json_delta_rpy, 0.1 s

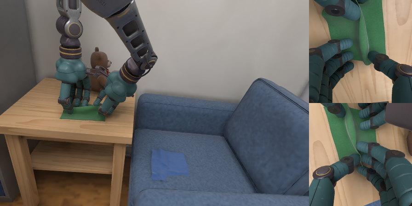R 394 583 646, -44 30 -85, 21 95 23, 0, tips 0 -14 232, 37 2 233, 0 13 235, -37 1 233. L 253 596 632, 0 -1 -100, -17 -99 1, 38, tips 0 34 232, 37 -32 234, 0 -32 234, -37 -31 235. Camera 517 -210 1128, 12 87 -47, 99 -5 15

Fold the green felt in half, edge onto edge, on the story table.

{"right": {"position": {"x": -0.1, "y": 0.1, "z": 0.0}}, "left": {"position": {"x": -0.3, "y": 0.1, "z": -0.7}}}
